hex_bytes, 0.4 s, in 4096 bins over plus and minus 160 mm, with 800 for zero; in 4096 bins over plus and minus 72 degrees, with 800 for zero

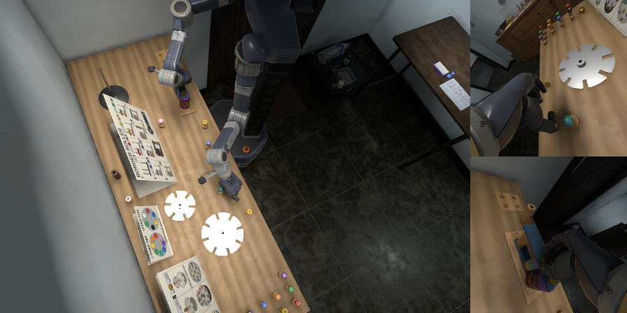R -116 1257 841, 0 100 -1, 41 0 91, 21, tips 15 29 124, 24 65 125, 6 64 126, -10 40 66, -22 40 59. L 132 1283 306, 0 100 0, -69 0 72, 28, tips 16 -17 107, 16 -77 108, 6 -43 74, -10 -40 66, -21 -39 59. Base. Camera 1393, 12 93 35, 99 -13 0

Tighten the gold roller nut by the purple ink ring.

80E8007FB7FB80295ECF07FF7EE7FC8017D480180180D7F5800800800800800800800800800800800800B43800800800800800800800800800800800800800800800800800800
